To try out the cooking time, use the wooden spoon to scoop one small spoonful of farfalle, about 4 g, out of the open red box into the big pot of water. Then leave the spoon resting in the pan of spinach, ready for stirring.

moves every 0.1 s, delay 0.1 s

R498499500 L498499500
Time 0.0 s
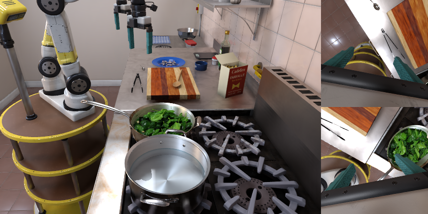C530 R475577519500600500573500431110e388521507 L441576627500600500573500431110e358524601

R500501503500504500500 L500500500500502499500
R504504508501509501493 L503501500500504498494
R508509515502516503500 L507503499499509495500
R512513522502524504494 L512506499498515493488
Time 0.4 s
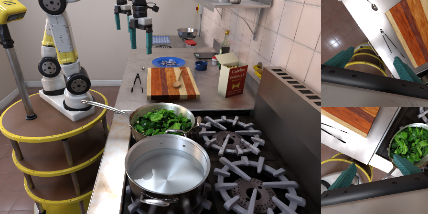C530 R477579523498600502563503422103e392520509 L443577627503600499567497426105e358524601

R515516527502530505500 L516508499498519491500
R518518531503534505495 L520509498498521489494
R518519532503534505500 L520508498497523488500
R517517530503533505494 L519508498497524488494
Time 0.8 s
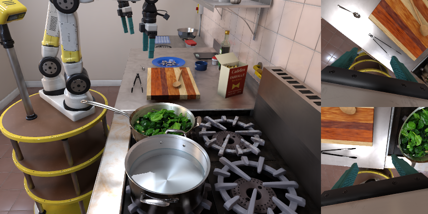C530 R485587535492599507519509402092e404520515 L452581626517598492540486409092e357524603

R517517531503533505500 L520509498498523488500
R518518532504534505495 L520509497498523489494
R519518532504534504500 L519509497497523489500
R519517530503533504494 L519508497497523488494
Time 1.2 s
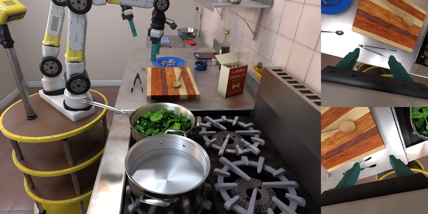C530 R495596551490598518462513408075e414522520 L462585625529593478498478403074e359526608

R518517530503533505500 L518508497497523488500
R519518532503535505494 L517508497498522489494
R520518533503536505500 L517507498498521489500
R521518532503536505495 L517507497497522489494
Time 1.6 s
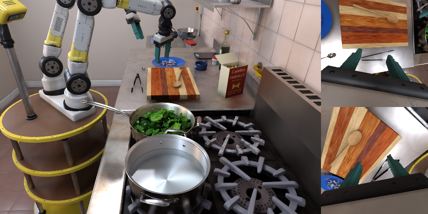C530 R504604565493596526420510441064e423524524 L470589624534587464463478410062e364530615

R521518532504534505500 L517508497497523489500
R520517530504533504494 L518509497497523489494
R519517529503533504500 L518508497497523488500
R520517530503534505496 L517508496497524488494
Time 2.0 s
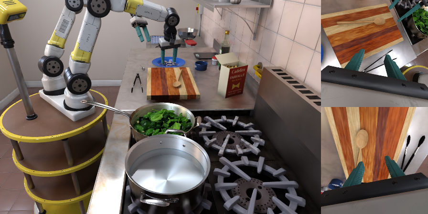C530 R514613578501595532401505488054e430527530 L479593623533579448430483430050e373538624

R519519529503531504500 L516509497498523488500
R517521525502524503495 L516509497497523489496
R514525520501515502500 L515507498497522489500
R513530516501508500497 L514507498498520490500
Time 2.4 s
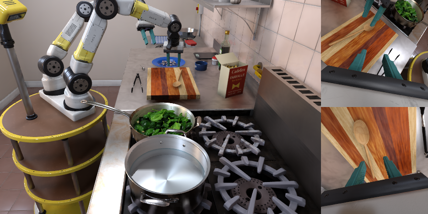C530 R521622588506594533402500518049e437531537 L485596622526573436411493455046e385552632

R511531513 L510506498498515492500
R509529511 L506504497499510495500
R507523509 L502501498499505497500
R505517506 L499499499499502499503
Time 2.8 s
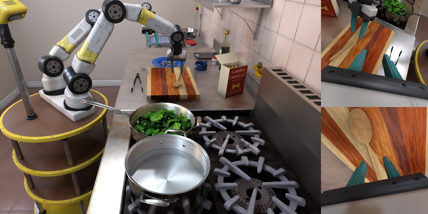C530 R526635593507594533402500520046e444536542 L489598621521570431404500471046e394561634

R502509504
R499503502500500500503
R499499500
L498500500500500500503
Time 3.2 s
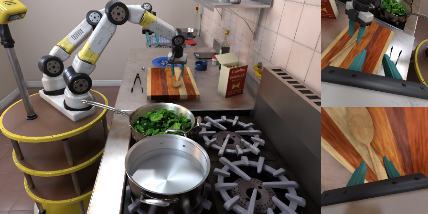C530 R527637594507594533402500520049e445537543 L489598621521569431404500471049e394561634

L498500500500500500495
R498499500500500500495
hold
hold
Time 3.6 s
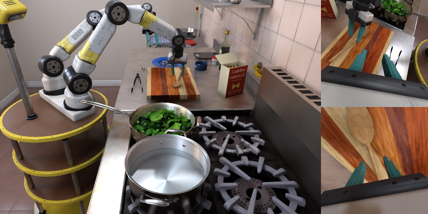C530 R526637594507594533402500520049e445537543 L489598621520569431404500472044e394561634

R499499500500500500505
hold
hold
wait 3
R497498499 L496499499
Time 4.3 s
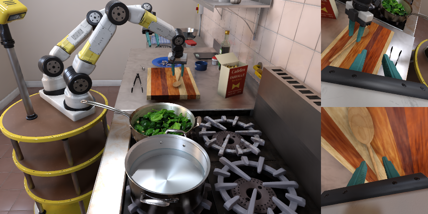C530 R527637594507594533402500520044e446538543 L489598621520569431404500471044e394561634

hold
R497498500 L497498499
hold
hold
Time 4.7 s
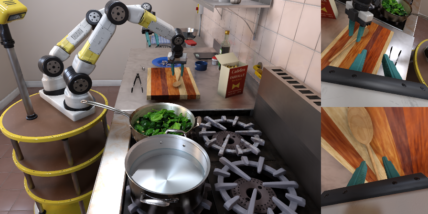C530 R526637594507594533402500520044e445537543 L489598621520569431404500471044e393561634

R499501500500500499503
R500504500500500499494
R500508500500500500500
R501511500500500500491
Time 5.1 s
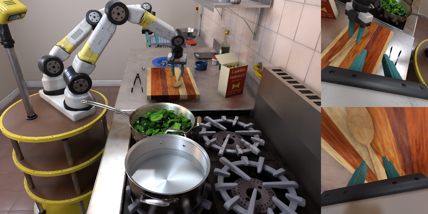C530 R527639594507594533402500520039e446538544 L489598621520569431404500471044e393561634

R501512501
R501511500
R500508500
R500505500500500500465
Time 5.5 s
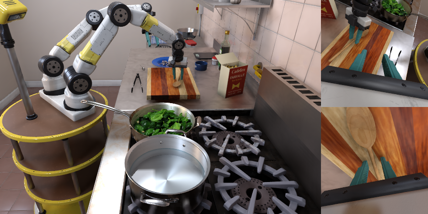C530 R528644594507594533402500520025e448540545 L489598621520569431404500471044e393561634

hold
R499500500
hold
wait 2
R498495500
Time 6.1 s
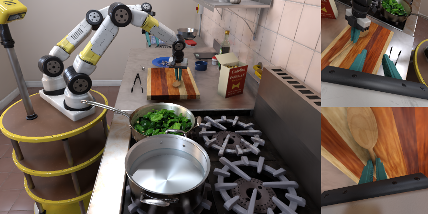C530 R528645594507594533402500520010e449540545 L489598621520569431404500471044e393561634

R498490500
R497482500500499500500
R494475499500497500500
R487470497500494500500
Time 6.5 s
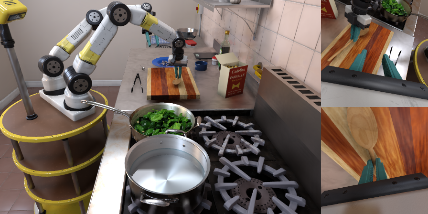C530 R526637594506594534401500517010e446538544 L489598621520569431404500472044e393561634

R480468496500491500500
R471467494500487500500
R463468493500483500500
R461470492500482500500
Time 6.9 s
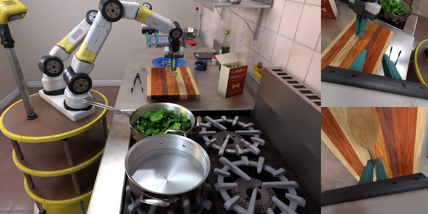C530 R515624592500594534400501499010e437531538 L489598621520569431404500472044e393561634

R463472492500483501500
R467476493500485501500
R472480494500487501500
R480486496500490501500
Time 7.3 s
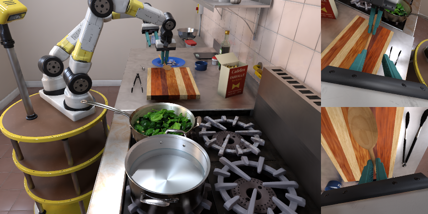C530 R501613589492594534403500475000e428526532 L489598621520569431404500472044e394561634

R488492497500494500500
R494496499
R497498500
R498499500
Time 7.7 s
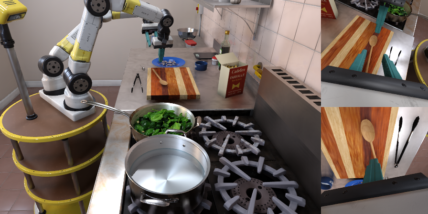C530 R499612588491594533404500472000e426526531 L489598621520569431404500472044e394561634

hold
R499499499500500500514 L498500500
R504499497501502499507 L498503499
R510498494503506499516 L499507499501500500500
R520496489507512497500 L500514498
R529494485511517496518 L500521497501500500500
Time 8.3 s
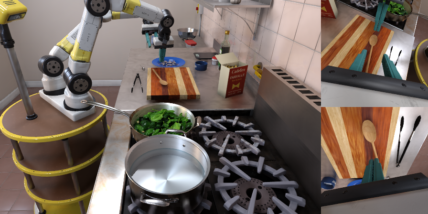C530 R502612587494593537402502478014e426526529 L489600621520570431404500472044e393561635

R534494482512520495500 L501529497502499500500
R537493480512521494529 L502534496502499500500
R540492478513522494500 L502535496502500501500
R542492477515524493515 L501533497502500501500
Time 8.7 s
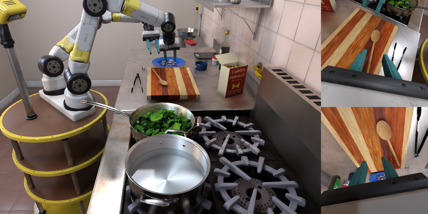C530 R518609578514585551401511509045e426525525 L490614619520571433404500471044e393562636

R543492475515525493500 L501531497
R542492475514524493514 L500529498501499500500
R540492477514523494500 L500528499
R538492477513522494515 L499526499501500500500
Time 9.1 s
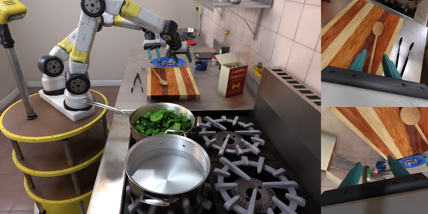C530 R539606566545568558414513550074e427526522 L491629618520573434404500470044e394565638

R540491476513523493500 L499522500
R541492475514524493514 L498516500
R542493475514523493500 L498511500
R541495477513521494506 L499506500
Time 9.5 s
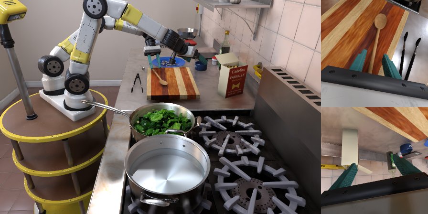C530 R558603555569552551438507578104e431528521 L491637618520573435404500471044e395567639

R540501483510517495500
R538508491507512496500 L498500500
R537514499
R535518505501502499500
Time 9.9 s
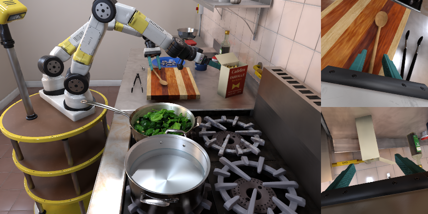C530 R573606550580543542453500588110e443534522 L491638618520573435404500471044e395567639

R530518507
R524514507
R517509505
R511506504
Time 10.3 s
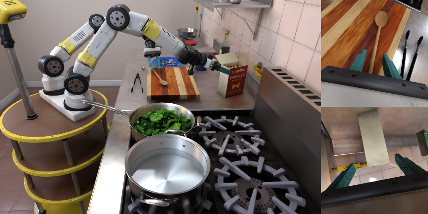C530 R587614552580543542454500589110e454542525 L491638618520573435404500471044e395567639

R504503502
hold
hold
R501500505 L499500499
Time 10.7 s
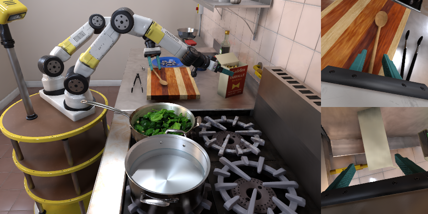C530 R588615552580543542454500589110e455543525 L491638618520573435404500471044e395567639

R505503509 L499501499500500500503
R510507514 L499504499500500499503
R515509516500501499500 L498506499500500499495
R518511516 L498507499
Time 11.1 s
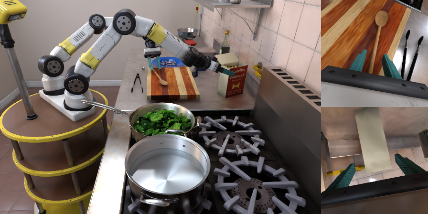C530 R592617557580543542454500589110e460548528 L492640618520573435404500471046e395568639

R519510514 L498507498500499500490
R520510512 L498507498
R519509511 L498505499
R514506508 L499504500
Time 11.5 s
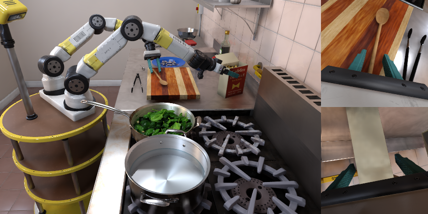C530 R603623564581543541454500589110e467556531 L491643617521573435405500470037e395568640

R508503505500500500460 L499502500500500500463
R503501502500500500460 L498501499
R500499501500500499460 L498500499
R498499500500500499460
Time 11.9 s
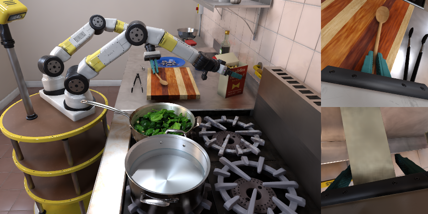C530 R605624565580543541454500589095e469559532 L492644617521573435405500470011e395569640

R498499500500500500480
R498499500
R498499500
hold
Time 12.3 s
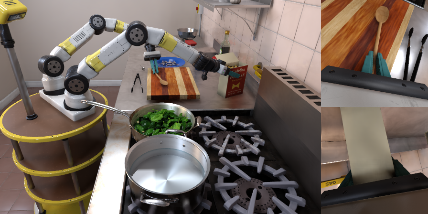C530 R605624565581542541454500589070e469559532 L492644617521573435405500470011e395569640

hold
hold
hold
R497493500 L496494501
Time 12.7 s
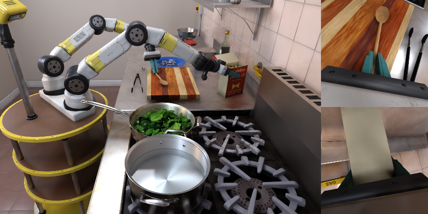C530 R605624565581542541454500589070e469559532 L492644617521573435405500470011e395569640

R496486499 L494486503
R494473499 L489472505
R490463499500499499500 L483462508
R481460504500495500500 L475455513501498501500e480475495
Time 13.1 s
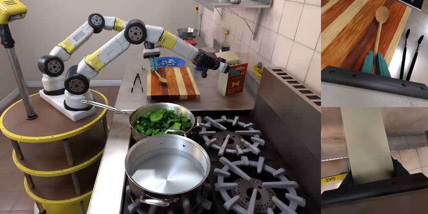C530 R604617565580543541454500589070e466554532 L489636619521573435405500470011e390563640

R471464511500490501500 L468454517502497501500e474470494
R460471518499484501500 L461455522503495501500
R450476524498479501500 L456457526503494502500
R444480528498477502500 L453458527503494503500
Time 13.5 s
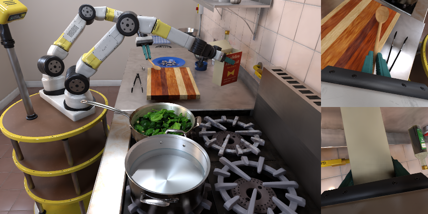C530 R590603571571545555439501579070e456544530 L474617627524576439407500463011e374547636

R441482529498476502500 L452459527503493503500
R440483529498475502500 L451459527504493503500
R439484527498475501500 L451458527504493502500
R438487526497475501500 L452459528504493502500
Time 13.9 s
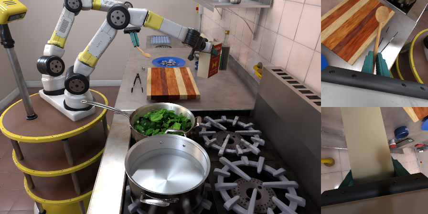C530 R562596584543549576413501549070e448538527 L452596641528580448412499452011e357536630

R437490526497475501500 L452459528503493503500
R438494524496477501500 L451459528503493503500
R440497521496478500500 L451459528504493503500
R438497521496477500500 L451458528504493502500
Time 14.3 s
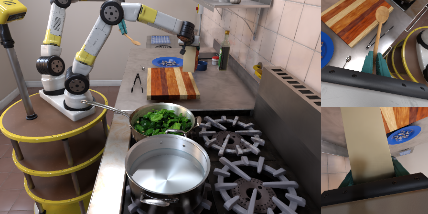C530 R536593594515555582401502517070e441533527 L431579653530584456418499443011e345530624

R435498522496476500500 L453459527504494502500
R433498522496476500500 L456463525503494502500
R434498519496476500500 L461468522502494502500
R433499516496476500500 L471476516502496502500
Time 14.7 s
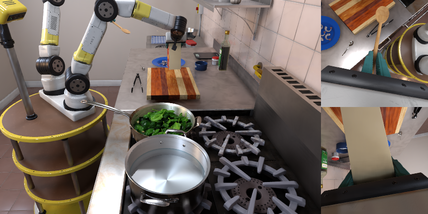C530 R508593603486560579402501482070e435529528 L412562664532587463424500435011e340528622

R433500513495477499500 L482485510502498501500
R433501508495477498500 L492494504501499501500
R433502503495478498500 L497498501
R438502501495480498500
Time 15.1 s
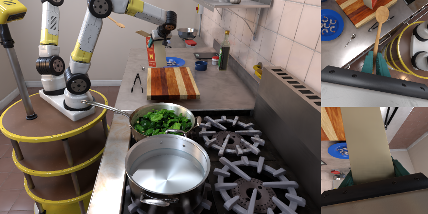C530 R480594607464567565413501451070e427526528 L408558667531588465426500433011e340528622

R446501501496482498500
R461501501497486498500
R475500500498491499500
R488499499
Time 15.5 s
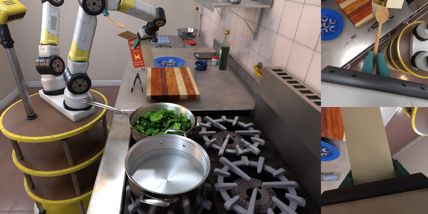C530 R464595608454571554424500435070e421524527 L408558667531588465426500433011e340528623

R496499499
hold
hold
R499499499
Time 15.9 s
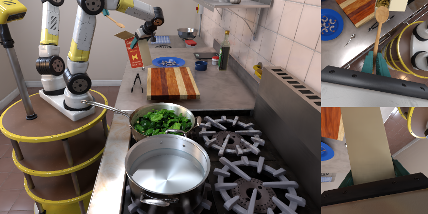C530 R462595608453571553425500434070e421524527 L408559667531588465425500433011e340528623

hold
L500500498
R500500499
hold
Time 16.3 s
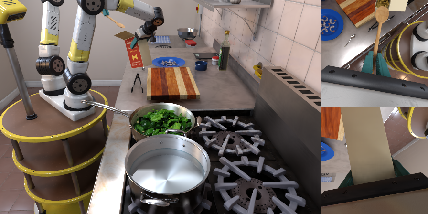C530 R462595608453571553425500434070e421524527 L408559667531588465425500433011e340528622

L499499499
hold
R499498498 L500499498
R500498497498500498500 L504499494503500503500
R501498497495500495500 L509498488507500506500
